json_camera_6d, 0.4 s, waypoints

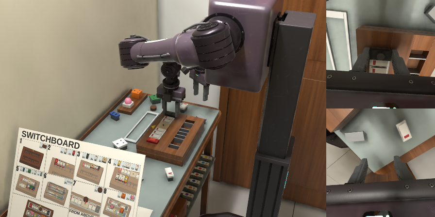R 166 -59 1628, 1 85 53, -57 -43 70, 53. L 33 17 1556, 1 85 53, 92 20 -33, 44. Base. Camera 935, -1 -85 -53
{"right": {"position": [0.166, -0.059, 1.628], "rotation": [-0.819, 0.313, -0.480, -0.573, -0.428, 0.699], "gripper": 0.053}, "left": {"position": [0.033, 0.017, 1.556], "rotation": [0.391, -0.492, 0.778, 0.920, 0.203, -0.334], "gripper": 0.044}, "base": [0.000, 0.000, 0.000]}

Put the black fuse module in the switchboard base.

{"right": {"position": [0.166, -0.059, 1.628], "rotation": [-0.819, 0.313, -0.480, -0.573, -0.428, 0.699], "gripper": 0.053}, "left": {"position": [0.033, 0.027, 1.561], "rotation": [0.392, -0.488, 0.780, 0.920, 0.199, -0.337], "gripper": 0.034}, "base": [0.000, 0.000, 0.000]}
